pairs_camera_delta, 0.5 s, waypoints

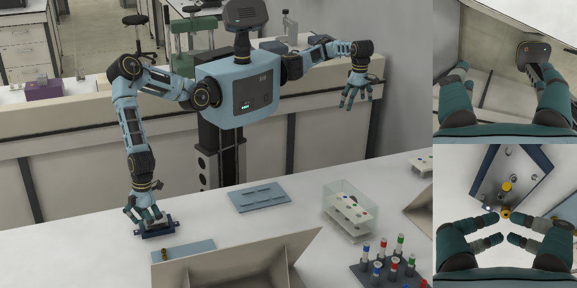R -237 261 1498, -4 92 38, 80 26 -54, 13, tips 19 -15 108, 19 14 109, -19 11 108, -19 -10 108. L 565 -170 1883, 4 88 48, -81 31 -50, 112, tips 19 66 131, 19 -66 131, -19 -66 131, -19 66 131. Base. Camera 988, -4 -88 -48

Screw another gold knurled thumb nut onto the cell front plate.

R: position x=+6 y=-12 z=-16 rotation rx=-0.2 ry=-6.2 rz=-3.4 grip=+2 thumb thumb_x=+0 thumb_y=-1 thumb_z=+1 index index_x=+0 index_y=+2 index_z=+0 middle middle_x=+0 middle_y=+5 middle_z=+1 ring ring_x=+0 ring_y=-5 ring_z=+1 | L: position x=+0 y=+0 z=+0 | base forward=+0 left=+0 turn_left=+0.0
